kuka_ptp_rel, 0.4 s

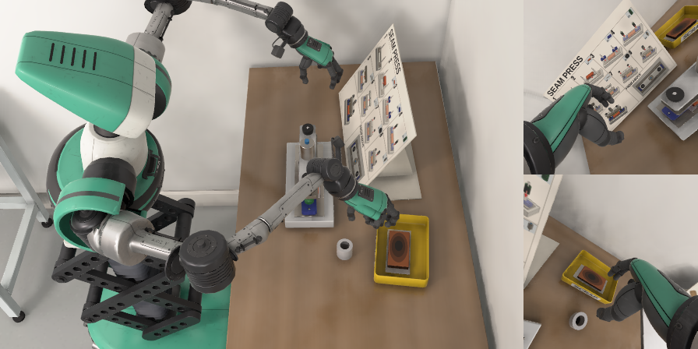R joints 113 31 -102 84 -112 68 -114, 653 -103 961, 0 1 -100, 99 -12 0, 69, tips 15 5 125, 24 88 126, 6 89 125, -10 40 66, -22 39 60. L joints -23 107 39 109 92 -55 22, 535 326 1003, 0 0 -100, -98 20 0, 60, tips 15 -9 125, 23 -84 126, 6 -84 125, -10 -40 66, -21 -39 60. Torso joints 205. Base. Camera 549 -961 2227, -10 61 -78, 99 5 -9

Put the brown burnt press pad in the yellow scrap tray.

END
